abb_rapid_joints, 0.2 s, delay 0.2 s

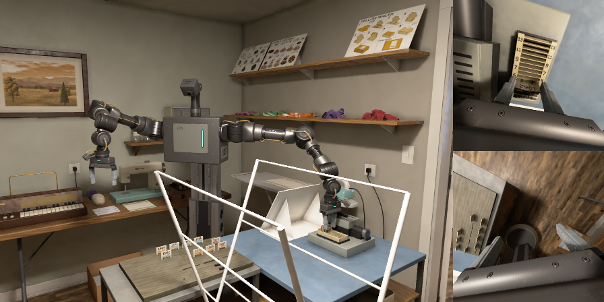R joints 113 27 -118 88 -73 21 150, 580 -255 1146, 0 0 -100, 0 -100 0, 110. L joints 79 93 -128 68 -44 17 -57, 192 785 906, 0 -1 -100, 79 -62 1, 49. Torso joints 873. Base. Camera 1836 760 1502, -94 -30 -14, -30 95 0
T_ROB_R: MoveAbsJ [112.6,26.9,-118.1,88.4,-73.1,20.5,149.7], vmax, fine, tool0;
T_ROB_R: g_MoveTo 110.0;
T_ROB_L: MoveAbsJ [79.5,93.2,-127.6,67.8,-44.3,17.2,-56.7], vmax, fine, tool0;
T_ROB_L: g_MoveTo 49.1;
Set_torso [873.2];
Set_base [0.0,0.0,0.0];

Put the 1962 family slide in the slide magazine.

T_ROB_L: MoveAbsJ [78.2,92.1,-129.4,67.3,-41.1,18.2,-54.9], vmax, fine, tool0;
T_ROB_L: g_MoveTo 45.2;
